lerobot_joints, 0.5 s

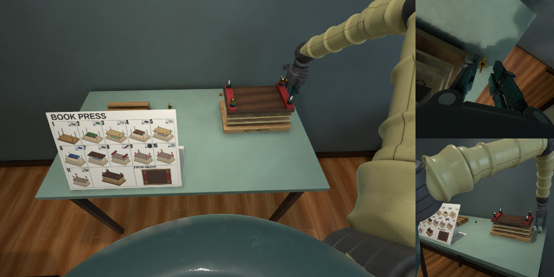R joints 119 41 9 73 -38 -48 -6, 804 -623 52, -1 0 -100, 0 -100 0, 30. Torso joints 681. Head -14 52. Camera 124 -20 722, 60 -15 -79, -25 -97 0
{"j1.pos": 118.5, "j2.pos": 41.2, "j3.pos": 9.4, "j4.pos": 72.7, "j5.pos": -38.0, "j6.pos": -48.0, "j7.pos": -5.8, "grip.pos": 27, "t1.pos": 680.6, "pan.pos": -14.4, "tilt.pos": 51.7}

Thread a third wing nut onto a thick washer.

{"j1.pos": 118.3, "j2.pos": 41.2, "j3.pos": 9.4, "j4.pos": 72.7, "j5.pos": -38.0, "j6.pos": -47.7, "j7.pos": -5.8, "grip.pos": 27, "t1.pos": 680.6, "pan.pos": -14.3, "tilt.pos": 51.7}
